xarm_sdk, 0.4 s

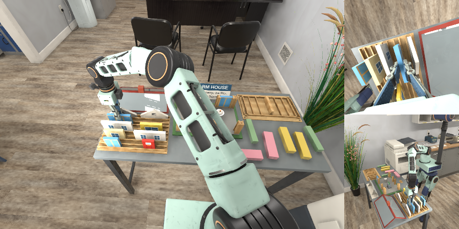R 496 450 80, 0 0 -100, 100 1 0, 13. Base. Camera -4 141 730, 63 5 -78, 7 -100 0
arm.set_servo_cartesian([496.2, 449.8, 80.0, -180.0, 0.2, 90.6])
arm.set_gripper_position(80)
base.move(0.0, 0.0, 0.0)

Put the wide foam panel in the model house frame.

arm.set_servo_cartesian([496.2, 449.9, 104.1, -180.0, 0.2, 90.5])
arm.set_gripper_position(48)
base.move(-0.1, 0.1, 0.0)
